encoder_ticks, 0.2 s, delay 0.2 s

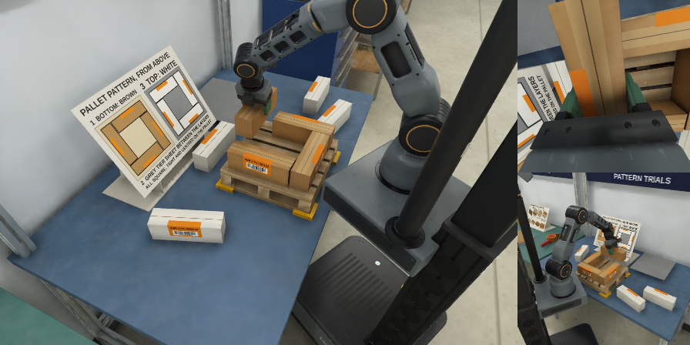R joints -30 29 99 -23 55 105, 498 183 206, 15 -28 -95, -87 -49 1, 57. Torso joints 524. Base. Camera -220 715 791, 57 -43 -70, -60 -80 0
1706,2383,3169,1784,2673,3242,57,524,0,0,2048

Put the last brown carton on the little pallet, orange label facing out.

1706,2424,3184,1768,2623,3275,47,524,0,0,2048
